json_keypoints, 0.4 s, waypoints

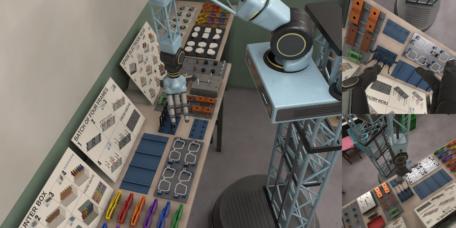R 457 -207 215, 1 2 -100, -5 100 2, 92, tips 0 -59 176, 30 120 161, 0 56 178, -30 123 159. Camera 527 1028 1390, -2 -71 -71, -99 10 -7
{"arm": {"points": [456.0, -208.9, 335.2, 459.7, -262.9, 214.3, 454.2, -151.2, 216.0], "thumb": [0.0, -59.1, 176.4], "index": [30.3, 120.3, 160.8], "middle": [0.0, 56.0, 178.2], "ring": [-30.3, 123.0, 158.6]}}

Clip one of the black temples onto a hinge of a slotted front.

{"arm": {"points": [445.0, -252.6, 335.3, 441.9, -281.3, 209.8, 462.5, -191.6, 223.3], "thumb": [0.0, -48.2, 176.4], "index": [30.3, 124.0, 156.7], "middle": [0.0, 46.9, 178.1], "ring": [-30.3, 124.4, 157.4]}}
